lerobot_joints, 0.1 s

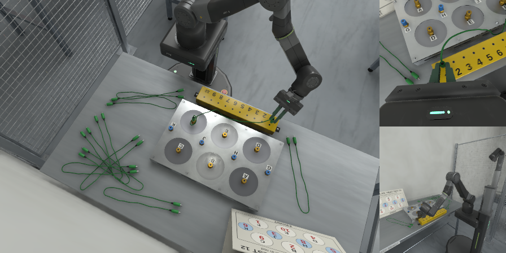R joints -83 58 78 -45 63 131, 310 530 85, 61 -22 -76, -34 -94 0, 12. Torso joints 489. Base. Camera 909 418 1195, -34 -17 -93, -44 90 0
{"j1.pos": -83.2, "j2.pos": 58.0, "j3.pos": 78.2, "j4.pos": -45.0, "j5.pos": 63.0, "j6.pos": 131.2, "grip.pos": 11, "t1.pos": 489.2, "forward.pos": 0.0, "left.pos": 0.0, "turn_left.pos": 0.0}

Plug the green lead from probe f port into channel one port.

{"j1.pos": -83.3, "j2.pos": 58.3, "j3.pos": 78.0, "j4.pos": -45.1, "j5.pos": 63.2, "j6.pos": 131.2, "grip.pos": 0, "t1.pos": 489.2, "forward.pos": -0.1, "left.pos": 0.0, "turn_left.pos": 0.0}
